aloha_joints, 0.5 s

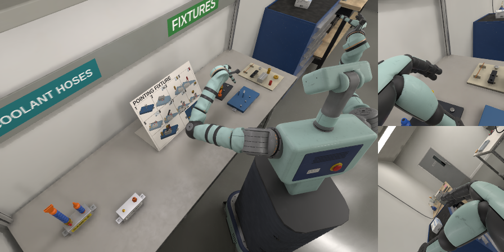R joints 72 37 6 127 114 136 -117, 503 -330 515, 98 8 17, 10 -99 -8, 81, tips 13 -10 103, 18 89 104, 3 90 105. L joints 49 50 -14 110 80 -77 80, 579 158 197, 16 -63 -76, -98 -4 -17, 81, tips 13 10 103, 20 -89 104, 5 -89 105. Torso joints 223. Base. Camera -357 584 982, 61 -12 -78, -19 -98 0
[0.856, 0.870, -0.251, 1.918, 1.391, -1.352, 1.396, 1.00, 0.013, 0.010, 0.103, 0.020, -0.089, 0.104, 0.005, -0.089, 0.105, 1.254, 0.641, 0.111, 2.219, 1.994, 2.368, -2.047, 1.00, 0.013, -0.010, 0.103, 0.018, 0.089, 0.104, 0.003, 0.090, 0.105, 0.223, 0.000, 0.000, 0.000]

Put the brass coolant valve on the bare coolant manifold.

[1.087, 0.853, -0.507, 1.773, 1.213, -1.705, 1.233, 1.00, 0.013, 0.010, 0.103, 0.020, -0.089, 0.104, 0.005, -0.089, 0.105, 1.256, 0.643, 0.113, 2.222, 1.994, 2.373, -2.051, 1.00, 0.013, -0.010, 0.103, 0.018, 0.089, 0.104, 0.003, 0.090, 0.105, 0.222, 0.000, 0.000, 0.000]
